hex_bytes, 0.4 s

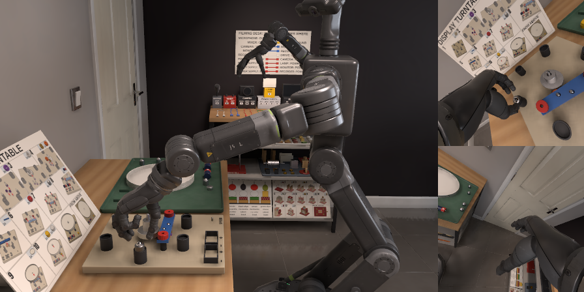R 150 170 1710, 0 100 0, -97 0 24, 96, tips 15 -12 123, 21 106 124, 4 106 125, -13 107 122, -28 104 102. L -178 433 760, 0 100 0, 100 0 -8, 30, tips 15 -24 124, 24 -69 125, 6 -69 125, -10 -40 66, -21 -39 59. Base. Camera 524, 0 28 96, 100 -1 0

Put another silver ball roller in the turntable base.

7FF7FC7FF800800800000800800800800800800800800800800800800800800800B328DB6E1806800904B0A800800800800800800800800800800800800800800800800800800
